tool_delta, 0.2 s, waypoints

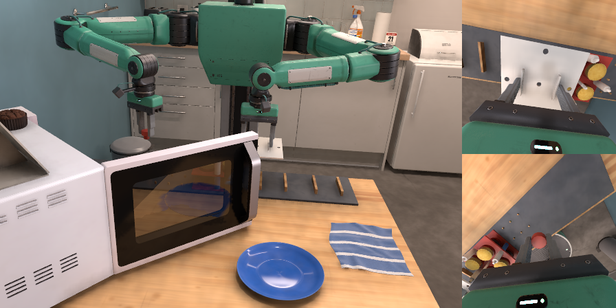R -252 475 1228, 1 100 0, -83 0 56, 30. L 103 484 1192, 0 100 0, -100 0 8, 75. Base. Camera 634, 2 41 91, 100 -4 0

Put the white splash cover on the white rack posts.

R500500500500500500470 L500509500500500500490 B500500500
